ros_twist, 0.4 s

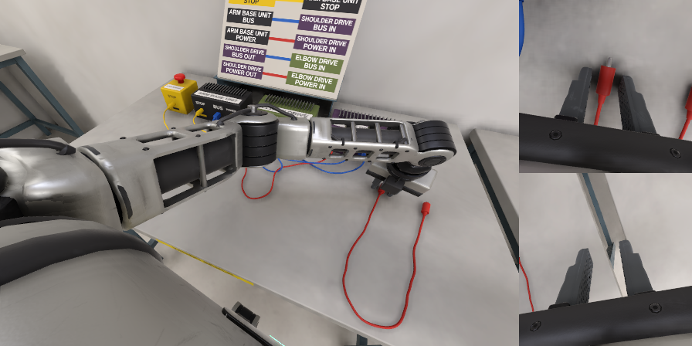R 404 -380 173, 34 0 -94, 0 -100 0, 30. L 535 -84 15, 34 -4 -94, -13 -99 0, 30. Base. Head 30 49. Camera 108 39 426, 57 33 -75, 50 -87 0

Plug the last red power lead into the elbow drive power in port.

right_twist: {linear: {x: 0.000, y: 0.000, z: 0.000}, angular: {x: 0.00, y: 0.00, z: 0.00}}
right_gripper: {position: 0.030}
left_twist: {linear: {x: 0.001, y: 0.002, z: 0.005}, angular: {x: 0.00, y: -0.01, z: 0.00}}
left_gripper: {position: 0.000}
cmd_vel: {linear: {x: 0.000, y: 0.000}, angular: {z: 0.000}}
head: {pan: 0.00, tilt: 0.00}
